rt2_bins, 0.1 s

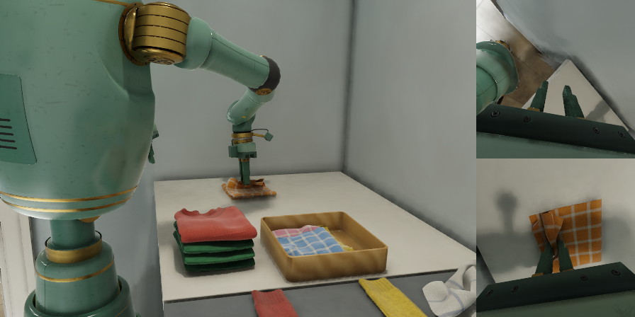R 522 -188 830, -9 -13 -99, -67 -72 16, 12. L 374 88 887, 30 0 -95, 91 -30 29, 30. Base. Camera -654 -786 1222, 86 46 -24, 47 -88 1

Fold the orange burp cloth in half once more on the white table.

0 128 128 128 129 127 128 219 128 128 128 128 128 128 186 128 128 128
